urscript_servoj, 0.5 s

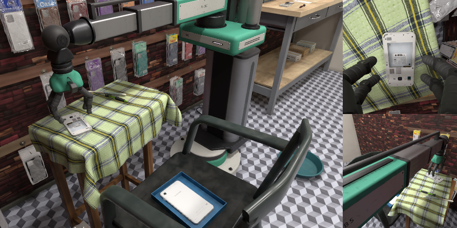R joints -5 162 162 0 -90 13, 851 69 784, 0 0 -100, 99 -14 0, 76, tips 18 -46 147, 18 46 147, -18 45 147, -18 -45 147. Torso joints 700. Camera 1144 822 1246, -60 -60 -53, -71 71 0
servoj([-0.0847, 0.162, 0.162, 0.0026, -1.5720, 0.2223])
rq_move(102)
set_thumb([0.018, -0.046, 0.147])
set_index([0.018, 0.046, 0.147])
set_middle([-0.018, 0.045, 0.147])
set_ring([-0.018, -0.045, 0.147])
set_torso([0.700])

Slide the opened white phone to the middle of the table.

set_thumb([0.018, -0.046, 0.146])
set_middle([-0.018, 0.046, 0.147])
set_ring([-0.018, -0.046, 0.147])
set_torso([0.687])
